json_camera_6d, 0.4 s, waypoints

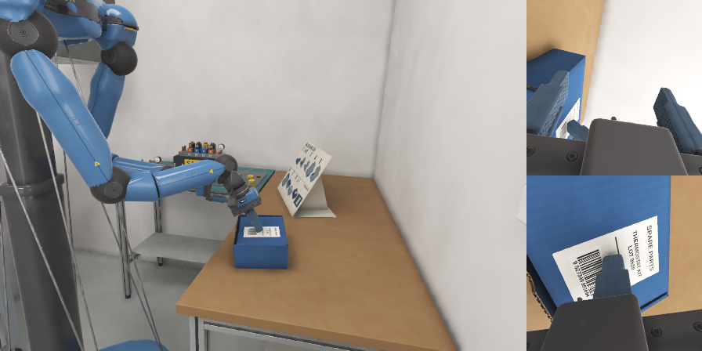R -15 166 1019, 45 87 23, 89 -44 -10, 0. L -118 43 1172, 98 18 6, 19 -95 -24, 94. Base. Camera 507, 3 -97 -25
{"right": {"position": [-0.015, 0.166, 1.019], "rotation": [-0.015, -0.245, 0.969, 0.894, -0.437, -0.096], "gripper": 0.000}, "left": {"position": [-0.118, 0.043, 1.172], "rotation": [-0.018, -0.253, 0.967, 0.187, -0.951, -0.245], "gripper": 0.094}, "base": [0.000, 0.000, 0.000]}

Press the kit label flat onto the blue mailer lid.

{"right": {"position": [-0.022, 0.161, 1.016], "rotation": [-0.016, -0.245, 0.969, 0.897, -0.432, -0.094], "gripper": 0.000}, "left": {"position": [-0.118, 0.044, 1.173], "rotation": [-0.018, -0.253, 0.967, 0.188, -0.951, -0.245], "gripper": 0.094}, "base": [0.000, 0.000, 0.000]}
